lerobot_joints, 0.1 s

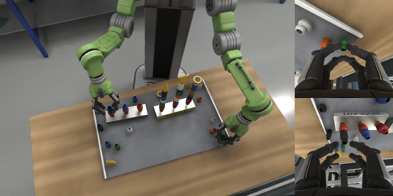R joints 13 -14 57 77 152 123 22, 550 -241 156, 38 17 -91, -30 95 5, 28, tips 18 -22 146, 18 22 146, -18 22 147, -18 -22 147. L joints 18 8 37 53 54 -105 -116, 610 273 48, 29 -27 -92, 68 74 0, 9, tips 19 11 144, 18 -14 146, -18 -4 145, -18 4 145. Torso joints 763. Base. Camera 902 -55 992, -45 -3 -89, -8 100 1
{"right_j1.pos": 13.2, "right_j2.pos": -14.2, "right_j3.pos": 56.7, "right_j4.pos": 77.0, "right_j5.pos": 152.1, "right_j6.pos": 123.4, "right_j7.pos": 21.9, "right_grip.pos": 22, "right_thumb_x.pos": 18.1, "right_thumb_y.pos": -21.7, "right_thumb_z.pos": 146.2, "right_index_x.pos": 18.4, "right_index_y.pos": 22.3, "right_index_z.pos": 146.5, "right_middle_x.pos": -18.4, "right_middle_y.pos": 21.8, "right_middle_z.pos": 146.5, "right_ring_x.pos": -18.4, "right_ring_y.pos": -21.8, "right_ring_z.pos": 146.5, "left_j1.pos": 17.6, "left_j2.pos": 8.2, "left_j3.pos": 37.0, "left_j4.pos": 53.5, "left_j5.pos": 53.5, "left_j6.pos": -104.6, "left_j7.pos": -116.3, "left_grip.pos": 7, "left_thumb_x.pos": 18.7, "left_thumb_y.pos": 11.3, "left_thumb_z.pos": 144.0, "left_index_x.pos": 18.4, "left_index_y.pos": -14.0, "left_index_z.pos": 146.0, "left_middle_x.pos": -18.4, "left_middle_y.pos": -4.4, "left_middle_z.pos": 144.7, "left_ring_x.pos": -18.4, "left_ring_y.pos": 4.4, "left_ring_z.pos": 145.2, "t1.pos": 763.1, "forward.pos": 0.0, "left.pos": 0.0, "turn_left.pos": 0.0}

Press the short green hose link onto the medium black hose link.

{"right_j1.pos": 15.9, "right_j2.pos": -13.4, "right_j3.pos": 59.7, "right_j4.pos": 76.1, "right_j5.pos": 150.8, "right_j6.pos": 127.5, "right_j7.pos": 17.7, "right_grip.pos": 22, "right_thumb_x.pos": 18.1, "right_thumb_y.pos": -22.0, "right_thumb_z.pos": 146.2, "right_index_x.pos": 18.4, "right_index_y.pos": 21.9, "right_index_z.pos": 146.2, "right_middle_x.pos": -18.4, "right_middle_y.pos": 21.9, "right_middle_z.pos": 146.5, "right_ring_x.pos": -18.4, "right_ring_y.pos": -22.0, "right_ring_z.pos": 146.5, "left_j1.pos": 14.9, "left_j2.pos": 7.6, "left_j3.pos": 38.3, "left_j4.pos": 57.5, "left_j5.pos": 54.9, "left_j6.pos": -109.8, "left_j7.pos": -109.2, "left_grip.pos": 0, "left_thumb_x.pos": 18.7, "left_thumb_y.pos": -7.1, "left_thumb_z.pos": 135.1, "left_index_x.pos": 18.4, "left_index_y.pos": 20.6, "left_index_z.pos": 125.5, "left_middle_x.pos": -18.4, "left_middle_y.pos": 26.1, "left_middle_z.pos": 124.2, "left_ring_x.pos": -18.4, "left_ring_y.pos": -27.1, "left_ring_z.pos": 123.8, "t1.pos": 763.7, "forward.pos": 0.0, "left.pos": 0.1, "turn_left.pos": 0.0}
